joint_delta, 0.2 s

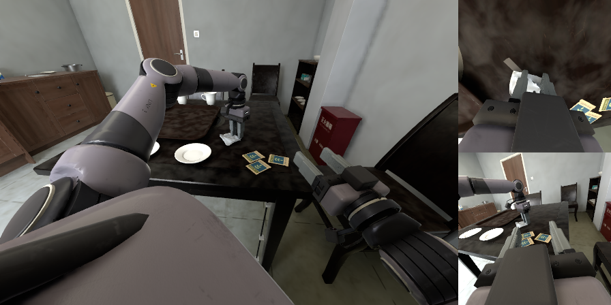R joints 54 7 -64 104 -163 26 -144, 438 179 878, 42 90 9, 91 -42 0, 60. L joints -56 131 35 54 124 -79 2, 518 531 774, 5 1 -100, 18 -98 0, 29. Torso joints 136. Camera 113 70 1080, 52 66 -55, 79 -62 0

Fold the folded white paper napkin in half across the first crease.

R501500500499500500500500 L500501496507495506506501
